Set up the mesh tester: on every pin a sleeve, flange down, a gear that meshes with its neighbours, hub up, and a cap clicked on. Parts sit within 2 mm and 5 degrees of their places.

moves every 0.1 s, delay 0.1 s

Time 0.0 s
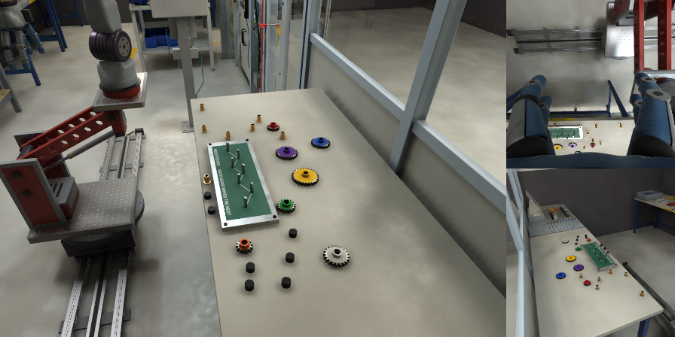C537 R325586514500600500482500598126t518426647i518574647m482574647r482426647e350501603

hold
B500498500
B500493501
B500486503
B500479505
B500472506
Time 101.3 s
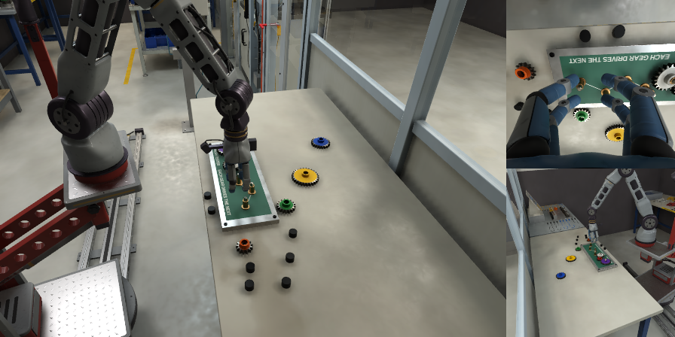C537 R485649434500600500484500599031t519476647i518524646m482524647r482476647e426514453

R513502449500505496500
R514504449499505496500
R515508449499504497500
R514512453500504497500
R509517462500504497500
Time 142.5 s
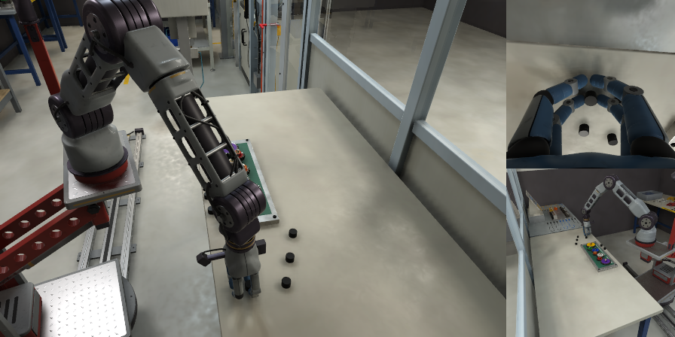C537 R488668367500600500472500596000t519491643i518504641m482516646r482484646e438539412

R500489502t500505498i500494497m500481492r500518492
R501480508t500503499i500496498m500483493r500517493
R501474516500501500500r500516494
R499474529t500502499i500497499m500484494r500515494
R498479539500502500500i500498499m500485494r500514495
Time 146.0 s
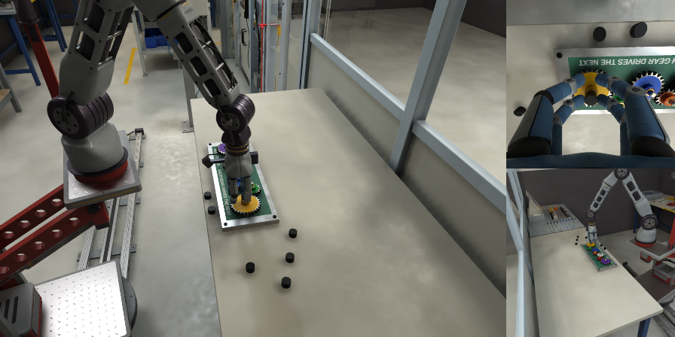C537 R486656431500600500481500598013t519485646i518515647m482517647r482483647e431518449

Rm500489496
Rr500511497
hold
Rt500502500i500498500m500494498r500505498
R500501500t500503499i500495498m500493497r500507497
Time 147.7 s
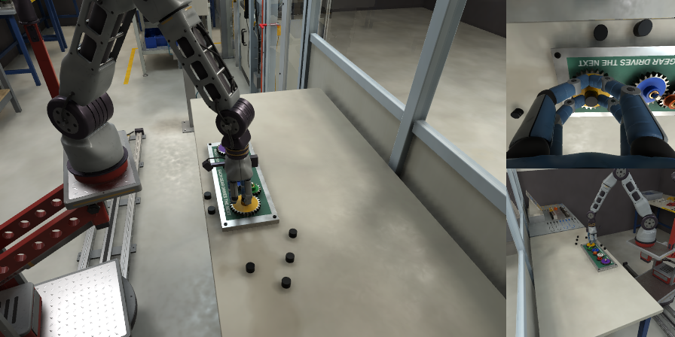C537 R486658431501600500481500598000t519493644i518504643m482516646r482485646e433518448

R499499499t500485503i500518504m500505500r500493501
R499499500i500518504m500506500r500492501
R500498500m500506501r500492501
R501497500m500503500r500496500
R501494499m500501500
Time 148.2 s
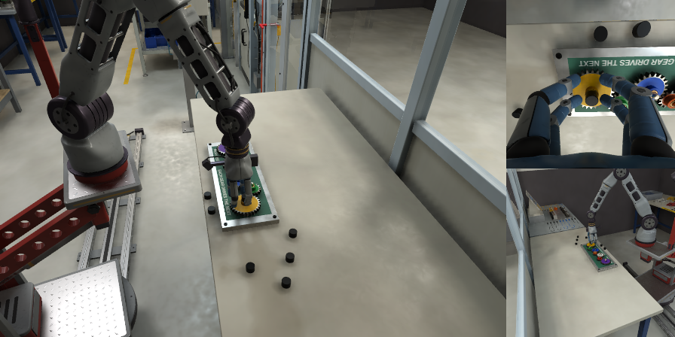C537 R486657431500600500481500598027t519478647i518521646m482523647r482477647e432518449

R501490497
R504487489m500499500
R508486478
R513490465
R518495455
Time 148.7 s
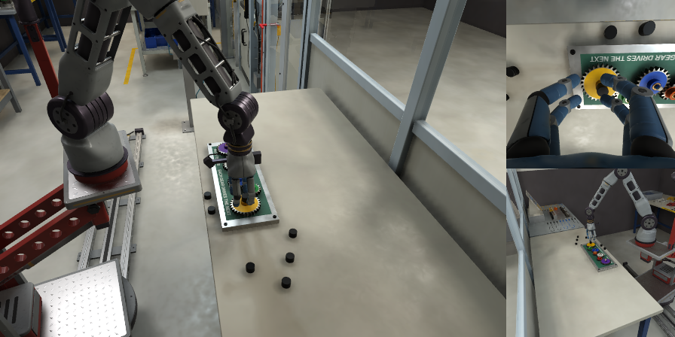C537 R488651424500600500481500598029t519478647i518522647m482523647r482477646e430517447

R521499451
R521500451
R521500450
R520500449
R519501449
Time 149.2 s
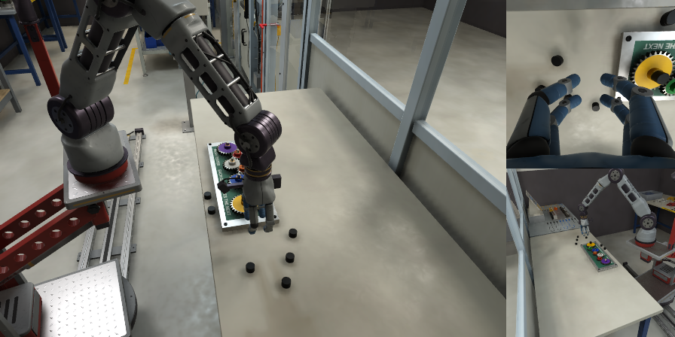C537 R499650397500600500481500598029t519478647i518522647m482523647r482477646e436525435

R518503451
R517508452
R515513456
R511519467
R506522480
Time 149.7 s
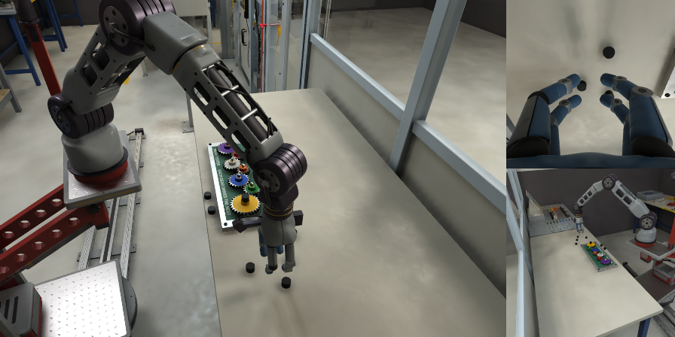C537 R507654372500600500481500598029t519478647i518522647m482523646r482477646e443538420

R504519490
R502512496
R501505499
hold
hold
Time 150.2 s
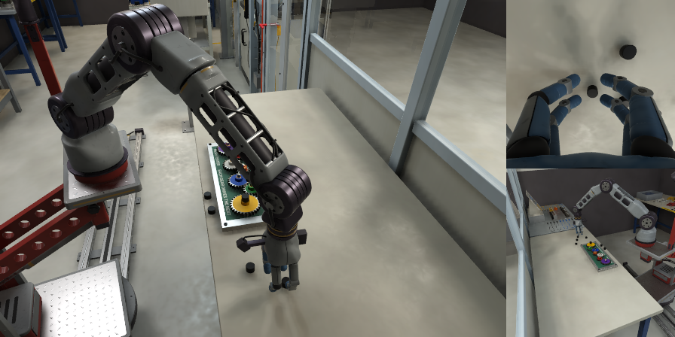C537 R508661368500600500481500598029t519478647i518522647m482523646r482477646e446545415

R501505501
R501511502
R501514502
R500514501
R500511500
R501507500
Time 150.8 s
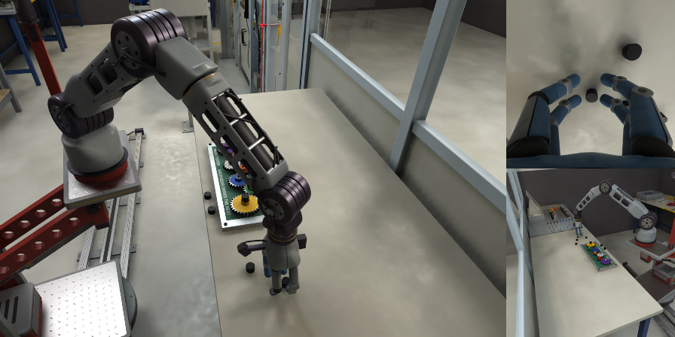C537 R509666369500600500481500598029t519478647i518522647m482523646r482477646e448547414

hold
hold
hold
R500501500t500504500i500497500m500497500r500503500
Rt500506500i500495500m500495500r500505500
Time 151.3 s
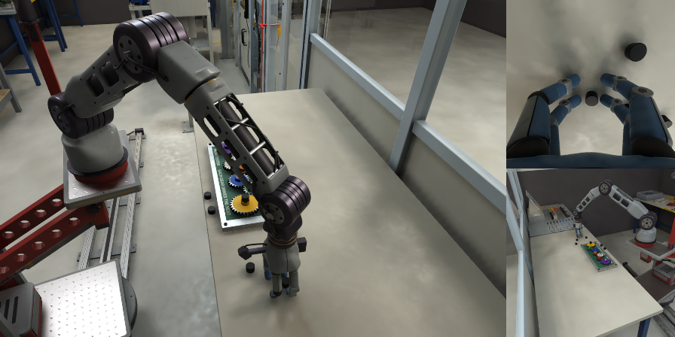C537 R509668369500600500481500598029t519478647i518522647m482523647r482477646e448548414

R500501500
Rt500504500i500495500m500495500r500505500
Ri500496500m500496500r500505500
Rt500506498i500493498m500493498r500507498
Rt500511496i500486494m500485494r500515494
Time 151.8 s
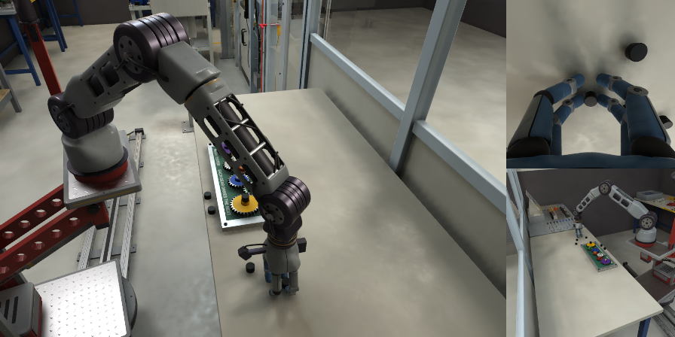C537 R509668369500600500481500598015t519485647i518516647m482517647r482482647e449549414

Rt500499500i500500501m500497500r500503500
R500495501i500504502r500503500
R500488502
R499478506t500498501m500496499r500504499
R497472512r500505499
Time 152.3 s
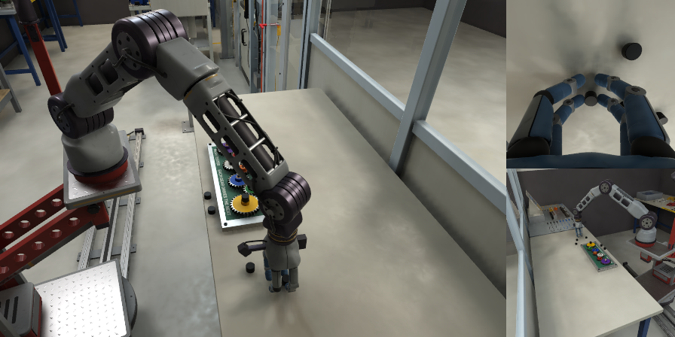C537 R509665370500600500481500598013t519485646i518514646m482518648r482483647e448547415

R493469527m500495498
R491470540r500505499
R490477548m500494498r500506499
R489487550
R488493551m500494498r500507498
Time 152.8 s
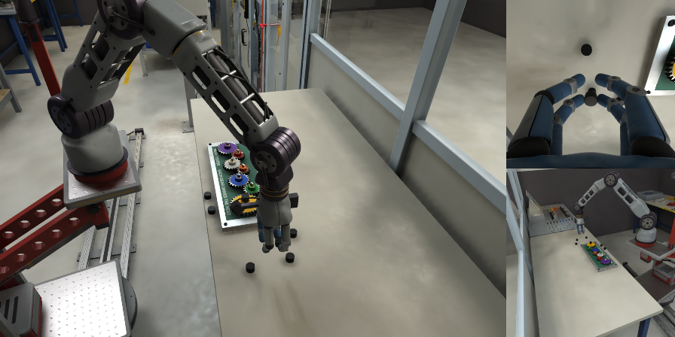C537 R505651388500600499481501598013t519485647i518515646m482517647r482483648e441533426

R488495551m500493498
R486498553r500507497
R484501554r500508497
R484502554m500492497
R486501553r500508497
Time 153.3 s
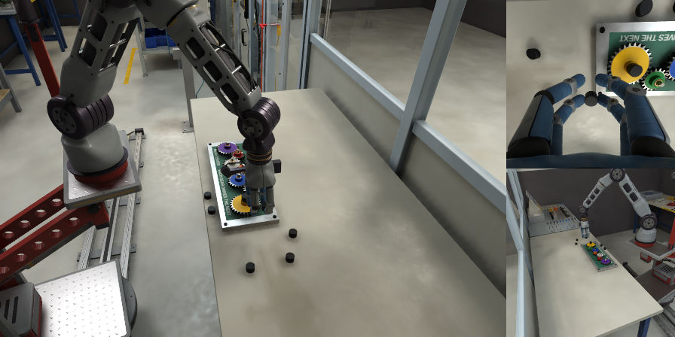C537 R498650416500600499481501598013t519485647i518515646m482517647r482483647e436522442

R486501552m500491497
R487502549r500509497
R489505542m500491497
R492508533r500509496
R495508520m500490497
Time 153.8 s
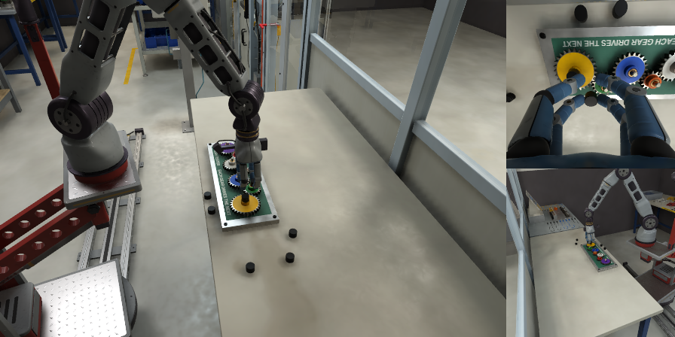C537 R492651442500600499481501598013t519485647i518515646m482517647r482483647e432517455

R496506510r500510496
R498503504
Rm500489496
R500500500
Rm500488496r500511496
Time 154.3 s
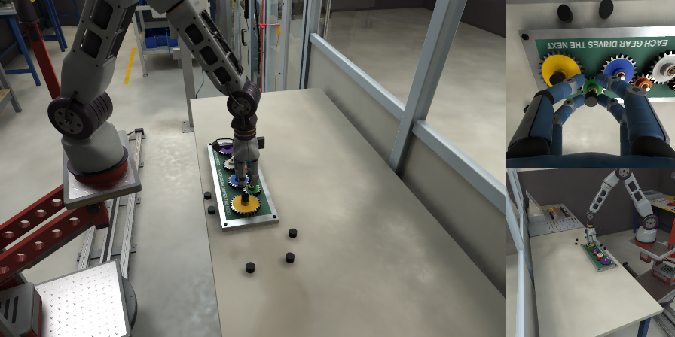C537 R490654446500600500481500598013t519485647i518515646m482517647r482484647e432517457

hold
R500501501m500488496
R500502503
R499504502m500487496r500512496
R499506501
R499506500m500487495
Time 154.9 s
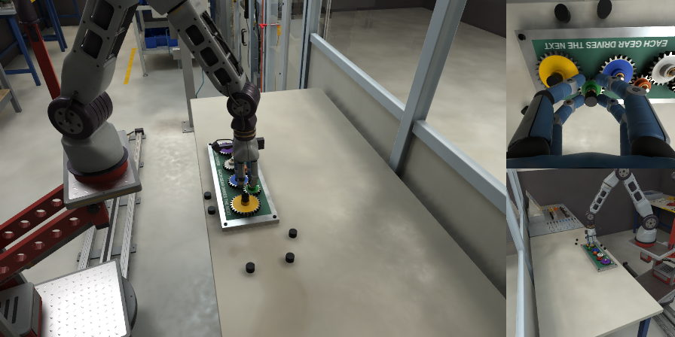C537 R490655447500600500481500598013t519485647i518515646m482517647r482484647e433517457

R500505501
Rm500486495r500513496
hold
R500500500
Rm500486495r500514496
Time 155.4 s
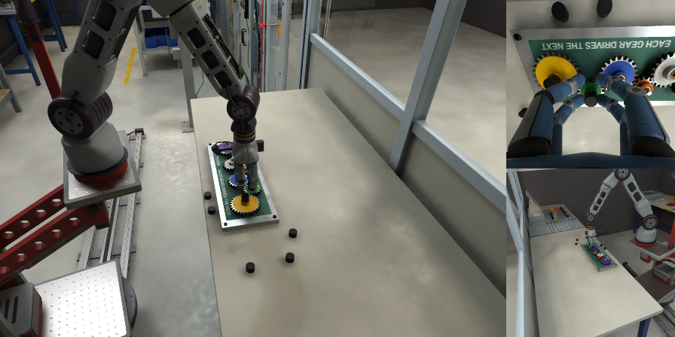C537 R490657447500600500481500598013t519485647i518515647m482516647r482483647e434518457

Rt500502500i500498500m500492497r500508498
Rt500503499i500496499m500493498r500507498
R500501500t500509496i500487495m500485494r500516494
R500503500t500515493i500479490m500476489r500525488
R500505500t500514493i500479489m500473487r500528486
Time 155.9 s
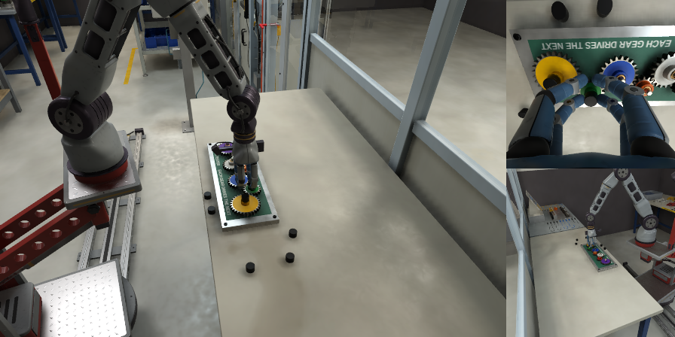C537 R490657447500600500481500598000t519491644i518507644m482516647r482483647e434518457

R500506500t500509496i500486493m500474488r500526488
R500507500t500508496i500488494m500476489r500524489
Ri500489495r500523490
Rt500507496m500477490r500522490
Ri500489494
hold
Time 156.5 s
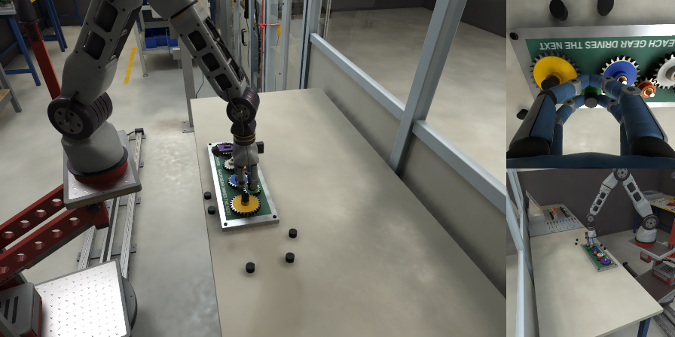C537 R490658447501600500481500598000t519493643i518504643m482516646r482485646e435519457

Rt500507497
R499503500t500502499i500496498m500484494r500516494
R499501500t500492502i500509502m500497498r500503499
R500500500t500485502i500518503m500506500r500494500
R500499500t500486502i500517503m500507500r500493500
R500498500m500507501r500493501
R500497500t500497501i500505501m500503501
R500495500r500499501
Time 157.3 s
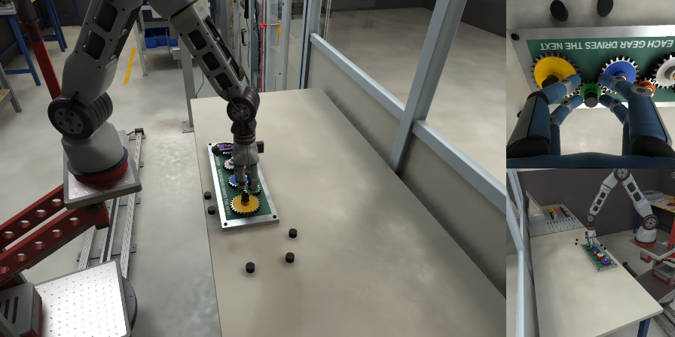C537 R490657447500600500481500598026t519478646i518521646m482522646r482478646e435518457

R500491499
R500486493
R501484483r500500499
R501489466
R501496452
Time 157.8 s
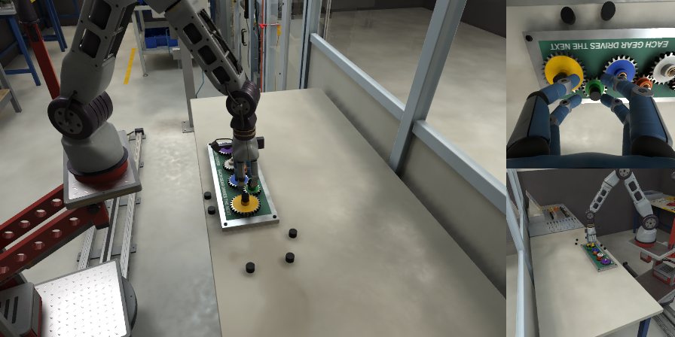C537 R490652444500600500481500598029t519477647i518522646m482523647r482477647e431516456

R499499447
R498498448
R499499447
R500500446
R499501445
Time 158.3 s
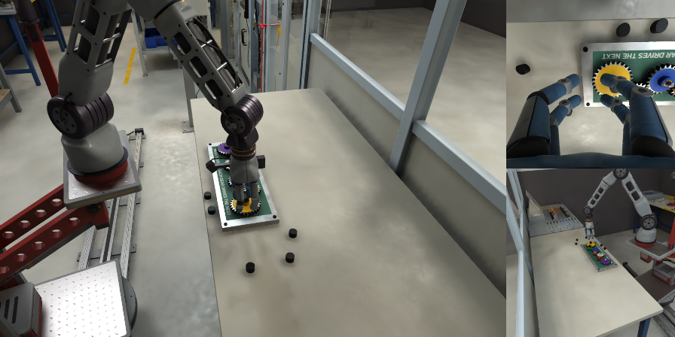C537 R489650417500600500481500598029t519477647i518522646m482523647r482477646e431518443

R498502445
R499507444
R500513446
R500519457
R500521473
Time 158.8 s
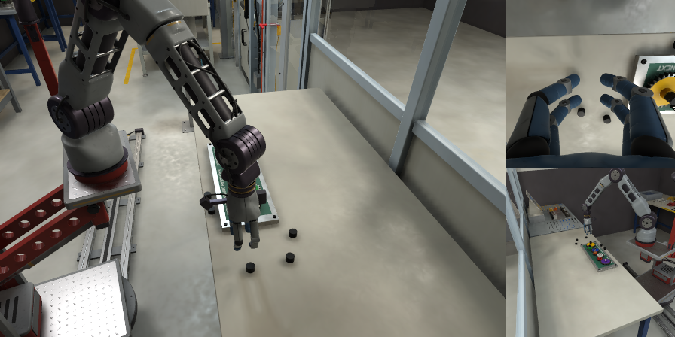C537 R489653387500600500481500598029t519477647i518522646m482523647r482477646e433526427

R500517487
R500511495
R500505499
hold
hold
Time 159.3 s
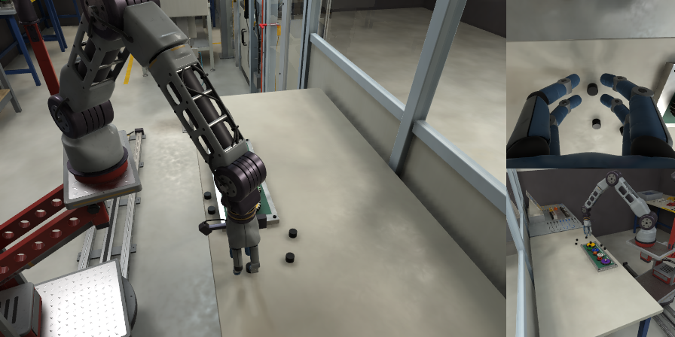C537 R488661379500600500481500598029t519477647i518522646m482523647r482477646e436531421

hold
R500505501
R499511501
R500514501
R500513501
R500510502
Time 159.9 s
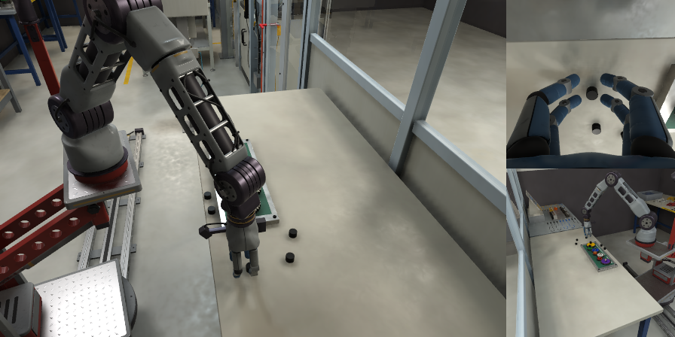C537 R488665380500600500481500598029t519477647i518522646m482523647r482477646e437533420

R500506501
R500503500
R500501500
hold
hold
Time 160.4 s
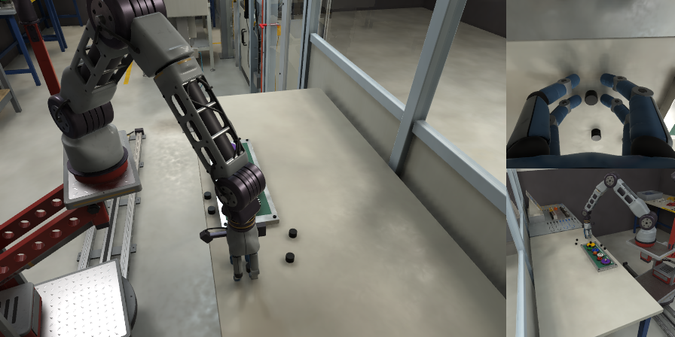C537 R488668380500600500481500598029t519477647i518522646m482523647r482477646e439535419

R500501500t500504500i500497500m500495499r500503500
Rt500505500i500496500m500494499r500504500
R500501500t500505500i500496500m500494500
Rt500505500i500496500m500495500r500504500
Ri500496500r500504500
Rr500504500
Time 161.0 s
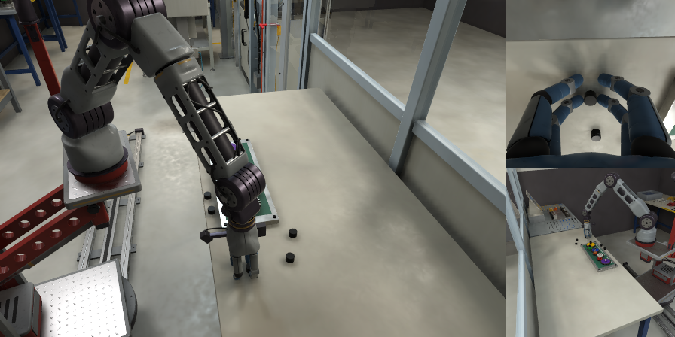C537 R488668380500600500481500598019t519483647i518518646m482517647r482481646e439535419

Rt500502499i500498499m500496499r500503499
R500499500t500505497i500493497m500490496r500508497
R500495501t499500500i500499500m500498500r500504500
R500488503t500498501i500501501m500498500r500504500
R498479508r500505500
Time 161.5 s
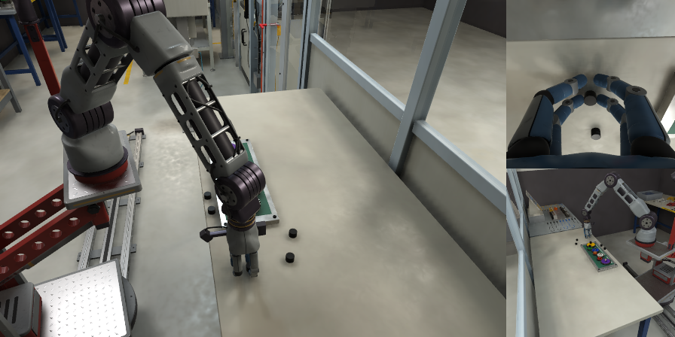C537 R488666380500600500481500598010t518487645i518513645m482517647r482482647e438534419

R497473516m500497499r500506499
R497470528m500496499
R497472540r500506499
R496478547m500495498
R494486550m500494498r500506498
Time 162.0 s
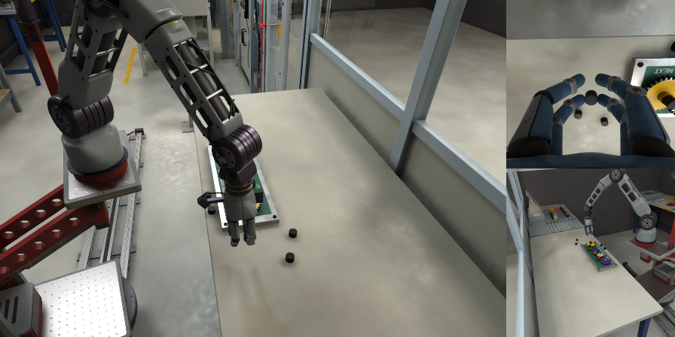C537 R487652395500600499481501598014t519485646i518515646m482518648r482483648e432524430

R493492551
R493495552m500493498
R494497552r500507497
R495499552m500492497
R495501553
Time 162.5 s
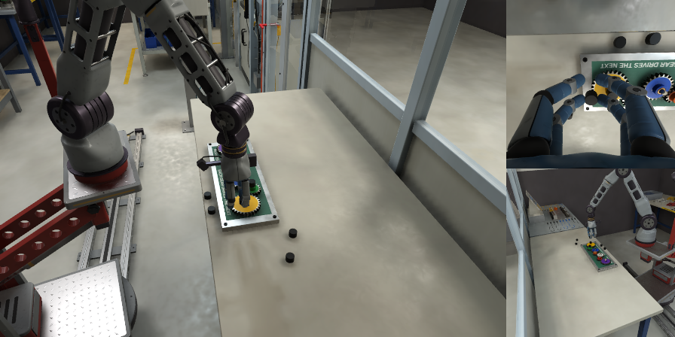C537 R484649422500600499481501598014t519485646i518515646m482518647r482484647e427516445

R495503554m500491497
R495504553r500508497
R496506551m500491497
R495506544
R495506534m500490497r500509497
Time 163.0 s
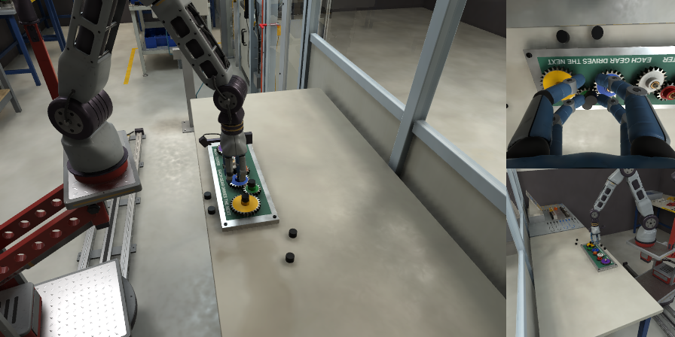C537 R482651450500600499481501598014t519485646i518515646m482517647r482483647e425513458

R497506520
R498506509m500489497
hold
R500501501r500510497
Rm500489496
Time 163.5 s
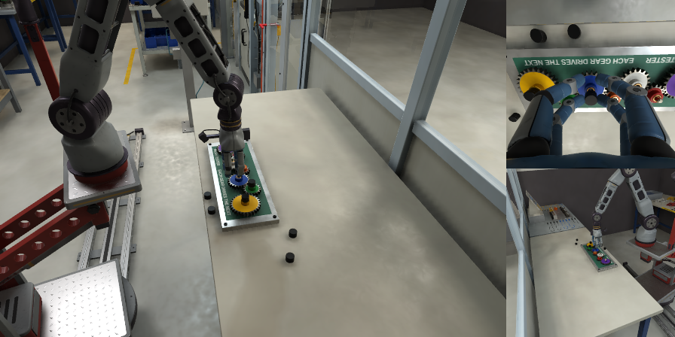C537 R481653458500600500481500598014t519485646i518515646m482517647r482483647e427513463

Rm500488496
Rr500511496
hold
R499500500m500488495
R498500500r500512495
R498503500
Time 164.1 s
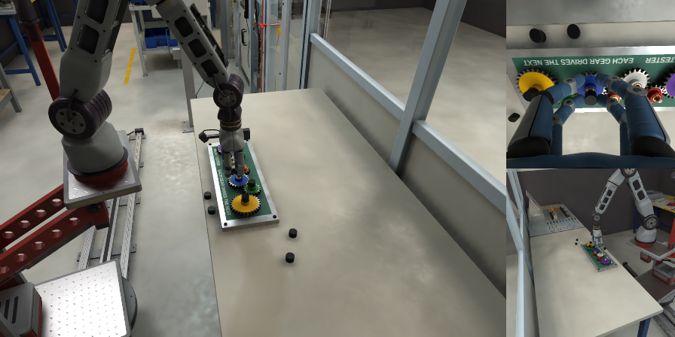C537 R480654458500600500481500598014t519485646i518515646m482516647r482483647e427513463

R499506500m500488495r500513495
R499506500m500487495
R499505500
Rr500514495
hold
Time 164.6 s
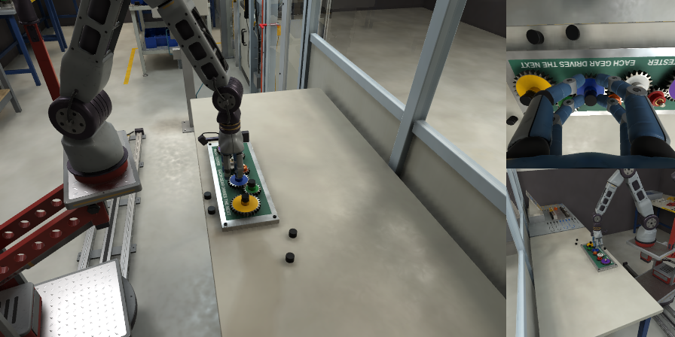C537 R480656458500600500481500598014t519485646i518515646m482516647r482483647e428514463

Rm500487495
hold
Rt500501500i500499500m500493497r500508497
R500501500t500502499i500497499m500494498r500506498
Rt500511496i500485494m500483493r500518493
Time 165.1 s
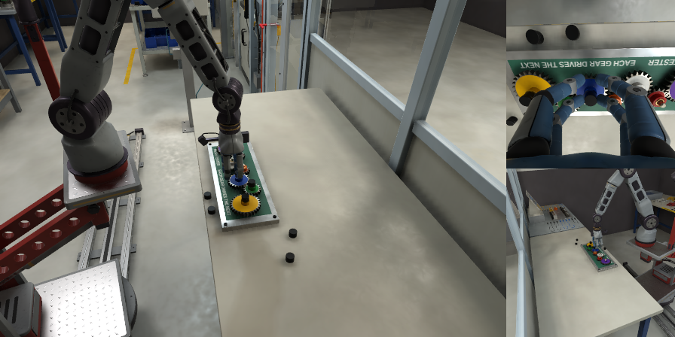C537 R480656458500600500481500598013t519485646i518514646m482516647r482483647e428514463

R500503500t500520491i500473486m500470485r500531485
R500505499t500523487i500468480m500461477r500539477
R500506499t500516490i500477485m500464479r500537479
R500507499t500513493i500481489m500468483r500532483
Rt500511494i500483491m500470485r500530485
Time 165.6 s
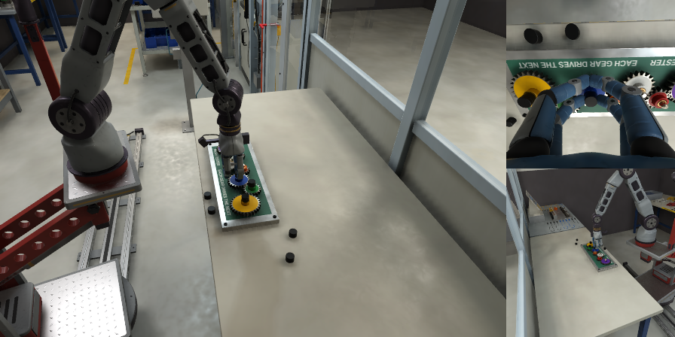C537 R480657458501600500481500598000t519494643i518504642m482515646r482484646e429515462

Ri500484491r500529486
Rt500511494m500471485r500528486
Ri500485491m500471486
Rt500510495i500485492m500472487r500527487
R499502499t500504497i500492496m500479491r500520492
R499500499t500493501i500507502m500494498r500505498
R499499499t500485503i500518504m500505500r500494501
R500499499t500486503i500518504m500506500r500492501
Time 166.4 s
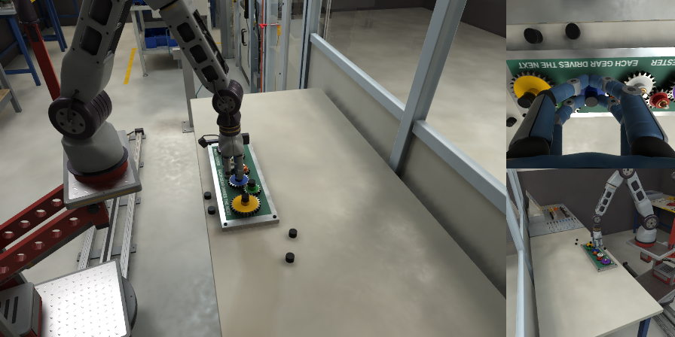C537 R480657458501600500481500598000t519491643i518504642m482517646r482485646e429515462

R500498500m500506500r500492501
R501497501i500506501r500495500
R500494501m500501500r500499500
R501491498
R504486490500500501500
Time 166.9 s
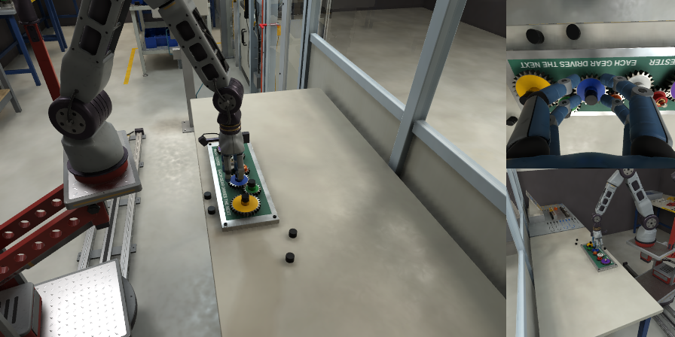C537 R480656458500600500481500598028t519478646i518522646m482523646r482476647e428514462

R510485480500500502500
R516489468500500502500
R521495458499500503500
R523498452499500504500
R523499451499500504500
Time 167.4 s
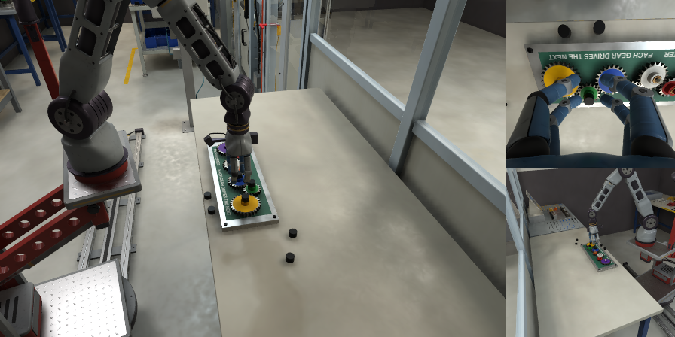C537 R486650445497600500481500598029t519478647i518522646m482523646r482477647e429515457

R522499451499500503500
R523499452498500503500
R524500452498500503500
R524501452499500503500
R524502454499500503500
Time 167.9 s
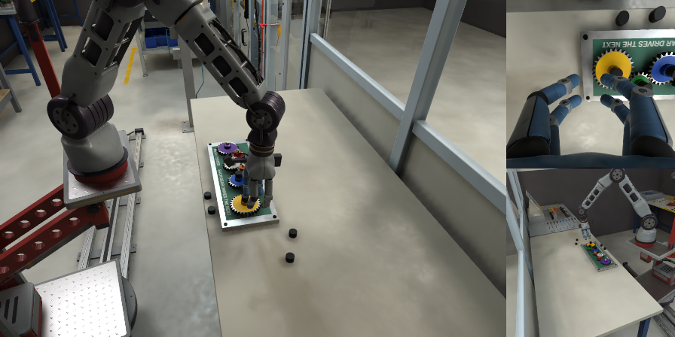C537 R498649418490599498481500598029t519477647i518522646m482523646r482477647e439523444

R525504456499500503500
R525509455499500503500
R523514455498500503500
R517519464498500503500
R512521476499500503500
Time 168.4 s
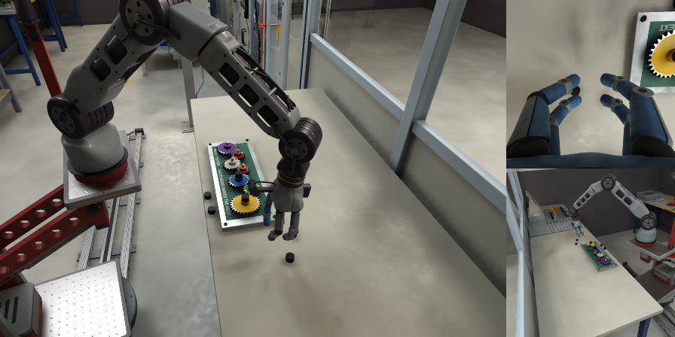C537 R510653394484599497482500598029t519477647i518522646m482523646r482477647e450539431

R506518488499500503500
R503512496
R501505500
hold
hold
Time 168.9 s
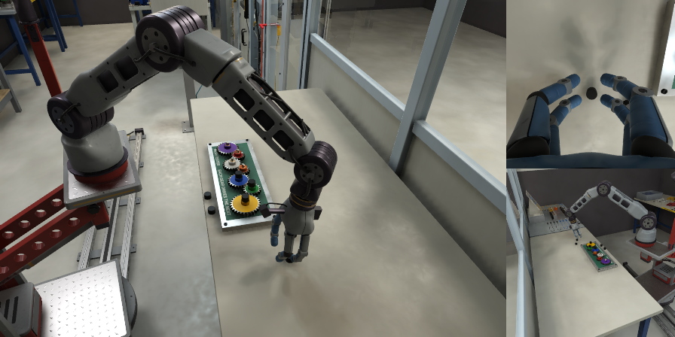C537 R514661387480598496482500598029t519477647i518522646m482523646r482477647e456548426

hold
R501505501
R501510501
R500513501
R499511500
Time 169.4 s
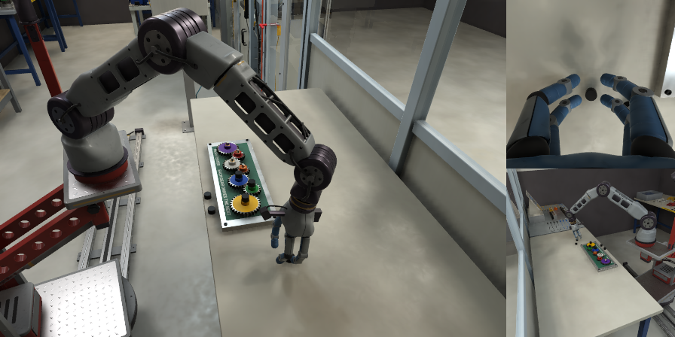C537 R514663387480598496482500598029t519477647i518522646m482523646r482477647e456549426

R499509500
R499505500
R500503500
hold
hold
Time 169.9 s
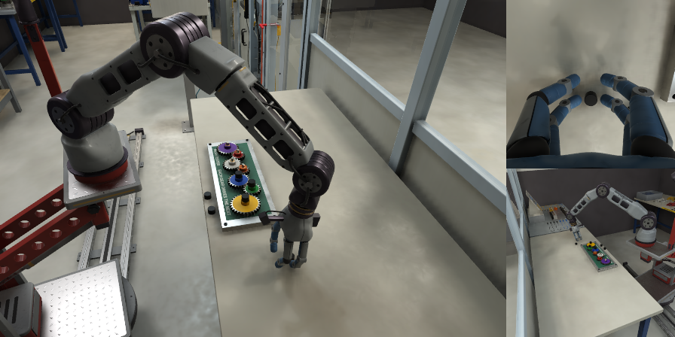C537 R513667387480598496482500598029t519477647i518522646m482523646r482477647e457551425

hold
Rt500503500i500497500m500497500r500503500
R500501499t500505500i500496500m500496500r500505500
Rm500496500
Rt500505500i500496500m500496500r500505500
Ri500496500m500496500r500504500
Rt500501500i500499500m500499500r500501500
